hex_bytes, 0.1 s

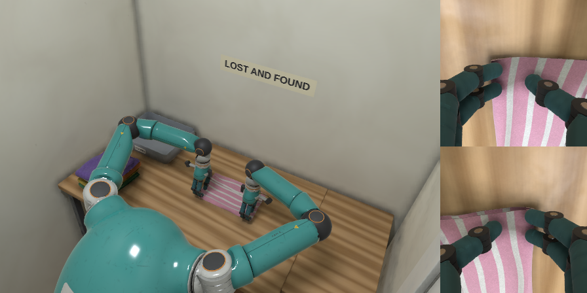R 157 1059 896, 0 100 0, -52 0 -85, 23, tips 0 -21 146, 12 20 146, -12 20 147. L -35 1059 1014, 0 100 0, 54 0 84, 23, tips 0 21 146, 12 -19 147, -12 -20 146. Base. Camera 1885, 2 63 78, 100 -4 0

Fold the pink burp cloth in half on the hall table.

7FF7FD815800800800CF68008008008008008008008008008057FE816800800800CF5800800800800800800800800800800800800
